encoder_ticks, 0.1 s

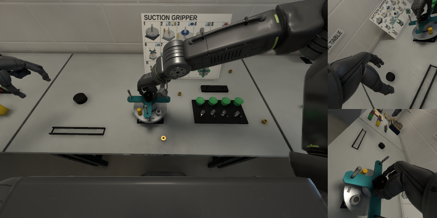R joints 114 23 -113 116 84 -37 33, 417 59 126, 0 -2 -100, 40 92 -2, 24, tips 13 15 104, 13 66 106, 5 38 53, -8 34 48, -18 34 43. L joints 125 103 -99 121 100 -78 -4, 381 400 222, 0 0 -100, -91 42 0, 64, tips 12 -1 105, 20 -78 105, 5 -78 105, -9 -34 56, -18 -33 50. Torso joints 687. Base. Head 0 57. Camera 123 2 494, 54 0 -84, 0 -100 0
3343,2305,758,3373,3008,1632,2423,24,13,15,104,13,66,106,5,38,53,-8,34,48,-18,34,43,3470,3215,923,3426,3183,1155,2003,64,12,-1,105,20,-78,105,5,-78,105,-9,-34,56,-18,-33,50,687,0,0,2048,2049,2699

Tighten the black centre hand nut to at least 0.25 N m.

3200,2325,893,3240,3339,1516,1749,29,13,11,104,14,67,106,5,37,57,-8,34,50,-18,33,46,3470,3215,922,3425,3183,1155,2003,65,12,-1,105,19,-78,105,5,-78,105,-9,-34,56,-18,-33,50,687,0,0,2048,2048,2699
